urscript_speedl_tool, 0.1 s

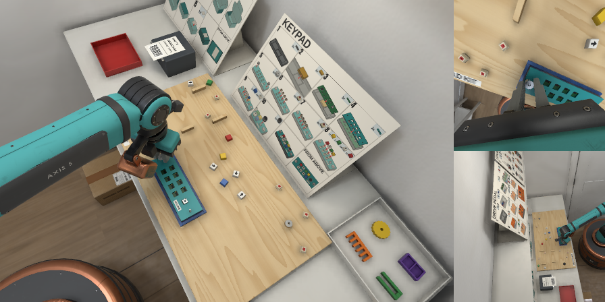R -132 657 339, 0 100 0, 93 0 -37, 19. Camera 721, 6 87 48, 100 -7 0

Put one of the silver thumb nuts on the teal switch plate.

speedl(in_tool([0.000, 0.000, 0.000, 0.00, 0.00, 0.00]), a=5)
rq_move(254)
